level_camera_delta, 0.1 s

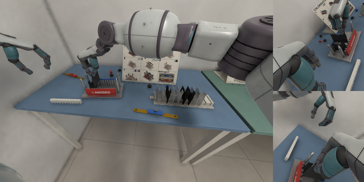R -257 262 462, -18 98 7, -95 -19 23, 0, tips 21 50 152, 25 65 154, 9 56 78. L -506 214 432, 0 100 0, -60 0 -80, 50, tips 22 -23 153, 30 -93 154, 6 -93 154. Camera 420, 0 65 76, 100 0 0

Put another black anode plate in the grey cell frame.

R500503500t508529487i505471485m500500500 L500500500500500500501t500500500i500501500m500500500
